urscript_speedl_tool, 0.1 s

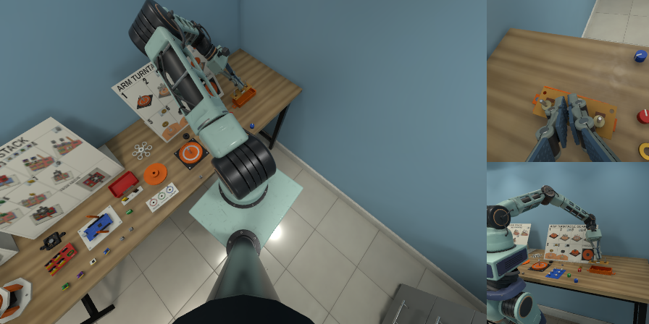R -19 632 673, 64 76 -13, -21 0 -98, 4. Base. Camera 734, 0 93 36, 100 0 0

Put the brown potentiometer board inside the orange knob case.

speedl(in_tool([-0.011, -0.005, 0.009, 0.00, 0.01, 0.04]), a=5)
rq_move(254)
set_base([0.000, 0.000, 0.00])
